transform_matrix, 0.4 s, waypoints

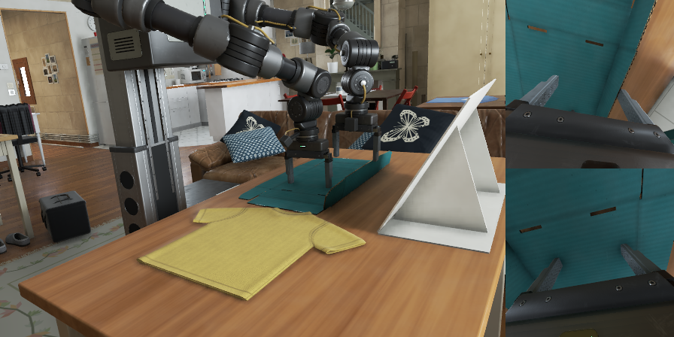R 451 47 15, 0 0 -100, -99 11 0, 110. L 554 162 69, -4 1 -100, 99 -13 -4, 110. Base. Camera 862 -961 338, -49 84 -24, 87 49 -8
right matrix: -0.112 -0.994 0.000 0.451 -0.994 0.112 0.003 0.047 -0.003 0.000 -1.000 0.015; gripper: 0.110
left matrix: 0.134 0.990 -0.041 0.554 0.991 -0.134 0.006 0.162 0.001 -0.042 -0.999 0.069; gripper: 0.110
base: 0.000 0.000 0.000

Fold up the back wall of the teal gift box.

right matrix: -0.130 -0.992 0.000 0.453 -0.992 0.130 0.001 0.045 -0.001 0.000 -1.000 0.005
left matrix: 0.158 0.986 -0.062 0.535 0.987 -0.158 0.009 0.164 -0.001 -0.063 -0.998 0.067
